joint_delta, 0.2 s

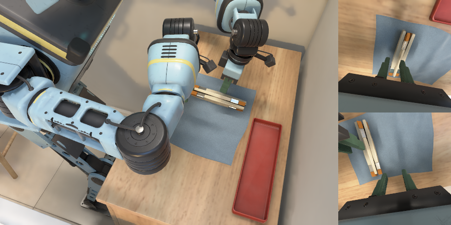R joints 123 16 -85 114 86 -97 104, 416 -12 78, 14 -2 -99, -12 -99 0, 40. L joints 121 18 -86 83 -82 98 60, 519 63 60, -16 1 -99, -11 -99 1, 28. Torso joints 361. Base. Camera 537 -609 771, -17 58 -79, 96 27 -1

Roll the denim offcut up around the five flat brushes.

R497448493442498509495503 L495513500486491492471503 T503 B500500500
